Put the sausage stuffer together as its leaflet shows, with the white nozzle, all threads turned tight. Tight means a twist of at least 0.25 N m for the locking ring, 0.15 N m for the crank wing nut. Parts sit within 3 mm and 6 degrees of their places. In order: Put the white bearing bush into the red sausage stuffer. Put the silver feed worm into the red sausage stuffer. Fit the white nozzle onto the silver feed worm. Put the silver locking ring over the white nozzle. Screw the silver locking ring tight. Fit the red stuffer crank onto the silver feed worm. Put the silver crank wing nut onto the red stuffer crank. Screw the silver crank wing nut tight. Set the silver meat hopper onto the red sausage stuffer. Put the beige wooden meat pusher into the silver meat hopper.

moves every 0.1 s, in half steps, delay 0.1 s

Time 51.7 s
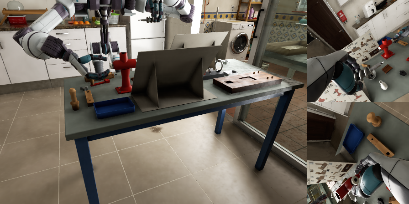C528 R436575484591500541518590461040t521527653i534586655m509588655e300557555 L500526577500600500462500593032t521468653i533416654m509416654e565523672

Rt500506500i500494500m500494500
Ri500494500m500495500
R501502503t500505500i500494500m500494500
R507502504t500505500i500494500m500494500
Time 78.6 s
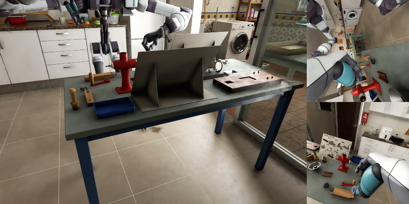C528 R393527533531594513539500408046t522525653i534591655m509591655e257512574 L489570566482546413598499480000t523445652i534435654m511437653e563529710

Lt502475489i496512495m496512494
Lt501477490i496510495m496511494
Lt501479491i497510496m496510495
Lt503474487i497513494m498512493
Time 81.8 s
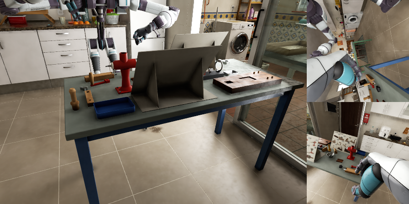C528 R371526587531594513539500408046t522525653i534591655m509591655e237512623 L468570620483546413598499480000t521441651i532433655m505444651e542529761

B445500501
B452500501
B461500501
B471500500
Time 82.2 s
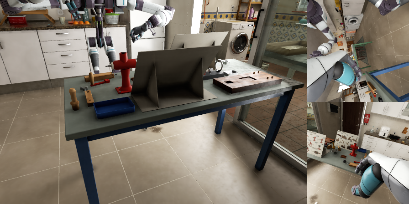C528 R363526608531594513540499408046t522525653i534591655m509591655e228512645 L459570642483546413598499481000t521441651i532433655m505444651e533529784

B481500500
hold
hold
hold
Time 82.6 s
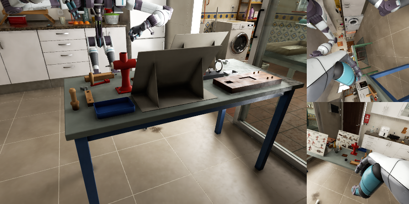C528 R360526615531594513540499408046t522525653i534591655m509591655e225512654 L456570648483546413598499481000t521441651i532433655m505444651e529529792

hold
hold
hold
R499502502 L499502502 B500500500
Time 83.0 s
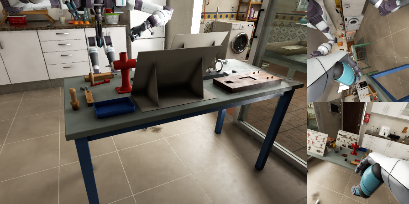C528 R361527614531594513540500408046t522525653i534591655m509591655e225512653 L457570647483546413598499481000t521441651i532433655m505444651e529529792

R501508498e501512498 L501508498e497516500
R502516497e504524495 L501516498e496532502
R501524498e505534494 L500526500e495542504
R499528502e504540495 L499528502e495546504
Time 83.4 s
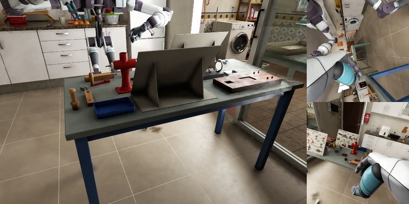C528 R361529613531594513540500408046t522525653i534591655m509591655e225514653 L457573647483547413598500481000t521441651i532433655m505444651e529532792

R499534502e504544495 L499534502500500500500e495552504
R500542500502500501500e505550494 L500540500e495560504
R501546498e504550495 L498546499e493564502
R501552498e500550500 L500552500e492566504
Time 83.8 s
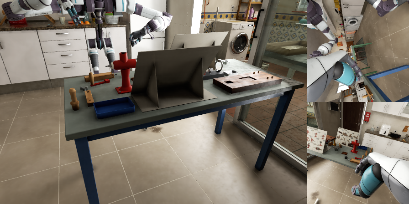C528 R361537613531594514540500408046t522525653i534591655m509591655e226524652 L457581648483547413598500481000t521441651i532433655m505444651e528544793

R500546500e500546500 L500546500e493558502
R500540500e501542498 L500538500e496550502
R500536500e501540498 L500536500e497546500
R500536500e500540497 L500538500e497546500
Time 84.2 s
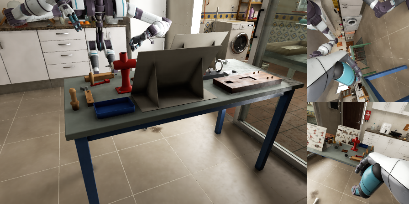C528 R361547613531594514540500408046t522525653i534591655m509591655e226534652 L457591648483547413598500481000t521441651i532433655m505444651e526556793

R500538500e500542497 L500538500e497548500
R500540500e500544497 L500540500e497552500
R502544501e500546497 L500542500e496554499
R502544501e500546497 L500544500e496556499
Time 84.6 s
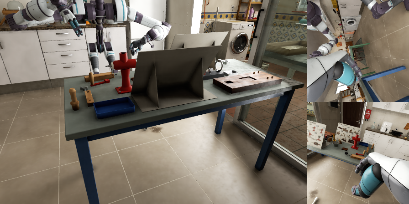C528 R361556613531594514540500408046t522525653i534591655m509591655e226543651 L457600648483547413598500480000t521441651i532433655m505444651e526567794

R501546498e500546497 L501546498e496556499
R500546497e498546499 L500548500e496556499
R500544500e500546497 L500542500e497552500
R500544500e500546497 L498542499e497554500
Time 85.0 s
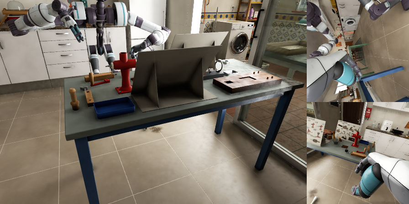C528 R361566613531594514540501408046t522525653i534591655m509591655e226552651 L457610648483547413598500480000t521441651i532433655m505444651e525579794

R500542500e501546496 L498542499e497552498
R501544498e500544497 L500546500e496554499
R501542498e500542497 L501544498e497552500
R500540500e500542497 L500542500502500501500e498550499
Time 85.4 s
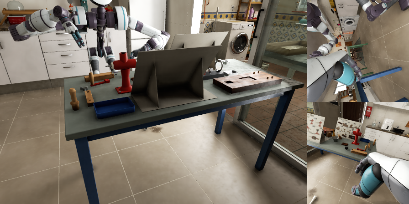C528 R361575613531594514540500408046t522525653i534591655m509591655e226562650 L457619647483547413598500480000t521441651i532433655m505444651e524590794

R500540500e500542497 L500538500e498548499
R500540500e500540497 L500540500e497548500
R500540500e500536497 L501540498e497548500
R500536500e499536494 L500536500e500544500
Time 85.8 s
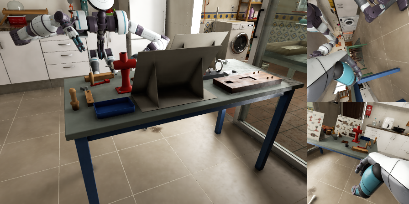C528 R361584613531594514540500408046t522525653i534591655m509591655e226571649 L457628647483547414598500480000t521441651i532433655m505444651e523601794

R500538500e499540494 L500536500e500548500
R500542500e499544494 L500542500e498552499
R501546498e499546494 L501544498e497556500
R501548496503500500500e501546493 L498542499e497554500
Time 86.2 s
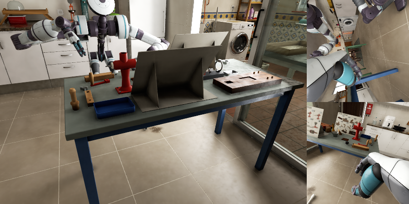C528 R361593613531594514540500408046t522525653i534591655m509591655e226579648 L457636647483547414598500480000t521441651i532433655m505444651e523612794

R502554494e502548491 L498540499e498552499
R503560492503500502500e504550488 L500540500e497554500
R505564491503500502500e507550488 L501540498e496556502
R505558491504500501500e506548489 L500538500e497552500
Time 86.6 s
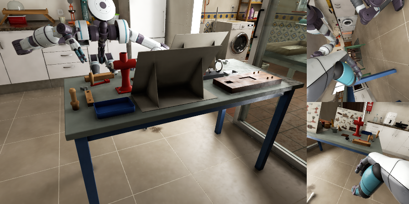C528 R361605612530594516540503408046t522525653i534591655m509591655e226590646 L457645647483547414598500480000t521441651i532433655m505444651e523623794

R503558492504500501500e506548489 L500538500e497554500
R503560492503500502500e506550489 L500538500498500499500e494558501
R505560491503500502500e506550489 L500540500e492562501
R503554492503500502500e506548489 L500538500e492560501
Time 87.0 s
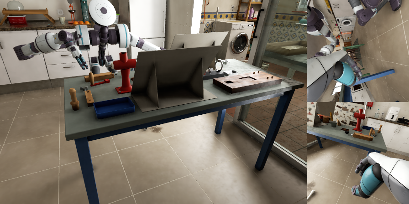C528 R362618610529594518540506408046t522525653i534591655m509591655e227600644 L457653647483547413598500480000t521441651i532433655m505444651e522635794

R502544494e506544489 L500532500e494556498
R502534494502500501500e504538488 L500524500e495550496
R501524496e503526492 L500516500e491542498
R501514498e502514497 L500510500e488534499
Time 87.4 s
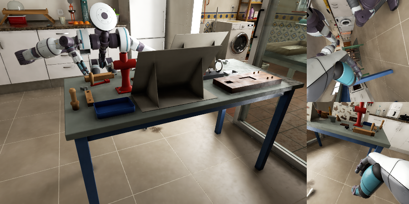C528 R363626609528594520539508408046t522525653i534591655m509591655e228610642 L457660647483547413598500481000t521441651i532433655m505444651e520647793

Re500506500 Le490522500
hold
hold
L500504500504498501500
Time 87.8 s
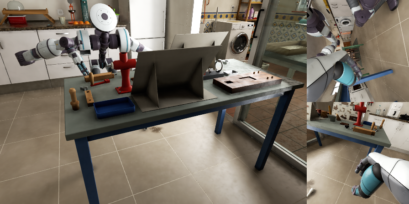C528 R363627609528594520539508408046t522525653i534591655m509591655e228611641 L457660647483547413598499481000t521441651i532433655m505444651e518652793

L499510502524492501500t503483491i498512494m503503497
L500516503547484501500t501506500i501496499m503489502e544456453
L503518500558480500500t500527503i501485500m502469505e525502428
L502520497561478499500t499533504i501480501m501470504e502548410
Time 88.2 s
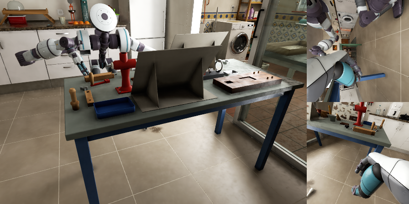C528 R363628609528594520539508408046t522525653i534591655m509591655e229612641 L457663648489566425599504489000t523441650i533430654m507439651e524646788

L502522497562478502500t498533503i500481501m501478502e504540404
L502524497562478502500i500486500m501487499e512516406
R500502500501500498500 L501530498562474502500
L503540500559468503500
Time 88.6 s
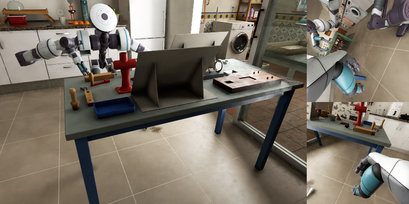C528 R363628609528594520539508408046t522525653i534591655m509591655e229612641 L458670649498592461600505508048t521477653i534408655m509409654e525653769

L506556505552458505500
L508568509542448508500
L512578514528440506500
L514586518515436504500
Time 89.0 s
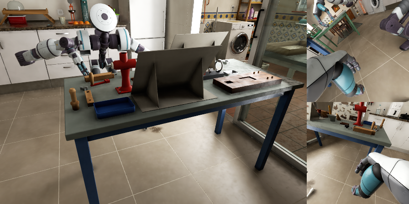C528 R363628609528594520539508408046t522525653i534591655m509591655e228612641 L460683652500600496591501542052t521478653i534406655m509406654e525655761

L511588521504432501500
L508586522498432499500e470512593
L508586522496432499500e456526590
L510590520496432499500e436546585
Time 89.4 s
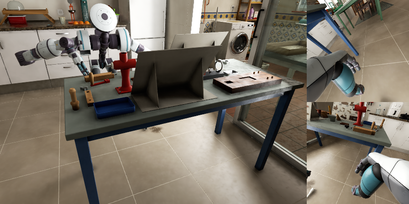C528 R363628609529594520539508408046t522525653i534591655m509591655e228611642 L462702656500600501559499581052t521478653i534406655m509406654e521657778

L508592522497432498500e415568580
L506592525497432498500
L509590525498430496500
L513586525498430496500
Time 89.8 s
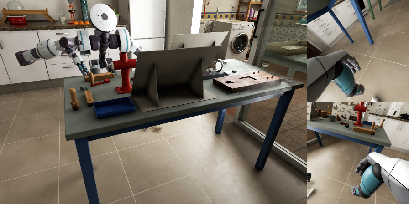C528 R363628609529594520539508408046t522525653i534591655m509591655e228611642 L464722661498600501511500599052t521478653i534406655m509406654e504670794

L514584524497432498500
L514584524497432498500
L512582524497430498500
L509580527497430498500
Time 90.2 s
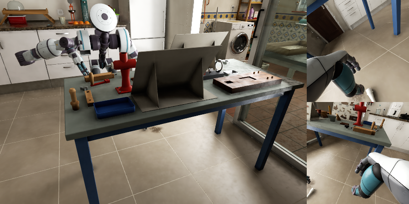C528 R363628609529594520539508408046t522525653i534591655m509591655e228611641 L467740665497600498461500592052t521478653i534406655m509406654e471688805

L509574525497432498500
L507570521496432499500e326540479
L506568518496432499500e375526471
L509568517496432499500e431518472
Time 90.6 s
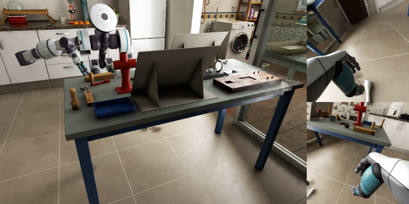C528 R363628609529594520539508408046t522525653i534591655m509591655e228612641 L469756670497600494420501561052t521478653i534406655m509406654e433700805

L512568517494430498500e469516468
R500500500 L511570516496430499500e488516463
L509568515494432501500e500518457
L511566516494432501500e511518453
